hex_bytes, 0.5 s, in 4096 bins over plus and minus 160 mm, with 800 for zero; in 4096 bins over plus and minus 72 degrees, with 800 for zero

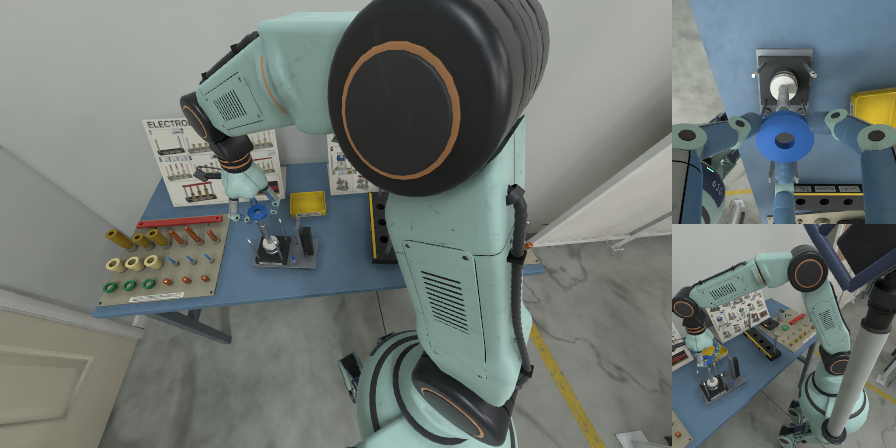R -197 440 354, -2 100 -1, 53 1 85, 42, tips 0 -29 146, 26 15 146, -24 14 146. Base. Head -24 54. Camera 1520, 0 81 58, 100 0 0

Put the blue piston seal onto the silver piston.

7FD7F38E0800800800D02800800800800800800800800800800800800800800
